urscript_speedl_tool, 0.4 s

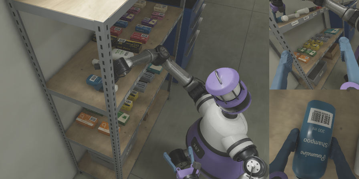R -180 874 881, -55 79 27, 44 0 90, 61. L 190 924 497, -25 7 97, 97 1 25, 100. Camera 1404, 0 72 69, 100 0 0

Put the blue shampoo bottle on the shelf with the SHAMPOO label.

speedl(in_tool([0.044, 0.034, -0.004, 0.01, 0.00, -0.02]), a=5) # right
rq_move(122) # right
speedl(in_tool([0.000, 0.000, 0.000, 0.00, 0.00, 0.00]), a=5) # left
rq_move(0) # left
